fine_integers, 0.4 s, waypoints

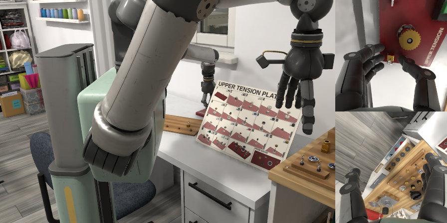R 467 -131 376, 0 0 -100, 0 100 0, 126, tips 0 -75 145, 23 74 147, 0 74 147, -23 74 147. L 293 857 43, 6 7 -100, -66 -75 -9, 28, tips 0 23 145, 23 -22 147, 0 -22 146, -23 -22 147. Base. Camera 261 -788 629, -12 93 -35, 99 11 -4
46699,-13067,37634,-7,-31398,26,12610,0,-7531,14509,2303,7364,14674,0,7364,14674,-2303,7364,14674,29315,85672,4254,-28586,10808,-422,2773,0,2332,14525,2303,-2205,14681,0,-2211,14639,-2303,-2152,14686,0,0,0

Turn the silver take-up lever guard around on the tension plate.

46673,-13073,37646,-7,-31410,16,12610,0,-7528,14510,2303,7360,14675,0,7360,14675,-2303,7360,14675,29122,85588,8250,-28582,10804,-424,5395,0,3812,14531,2303,-3620,14686,0,-3584,14644,-2303,-3594,14691,4,4,-4
